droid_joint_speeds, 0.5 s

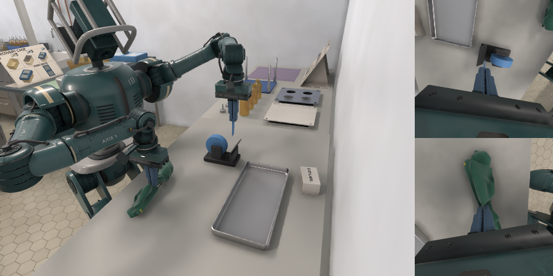R joints 92 35 -89 119 92 -91 -20, 362 -91 934, 0 0 -100, -96 -26 0, 2. L joints 122 44 -107 97 -67 93 -24, 459 209 1062, 0 0 -100, -96 -26 0, 2. Torso joints 354. Base. Camera 933 -485 1440, -57 67 -48, 77 63 -5

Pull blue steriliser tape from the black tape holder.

[0.00, 0.00, 0.00, 0.00, 0.00, 0.00, 0.00, 0.97, 0.00, 0.00, 0.00, 0.00, 0.00, 0.00, 0.00, 0.98, 0.000, 0.000, 0.000, 0.000]
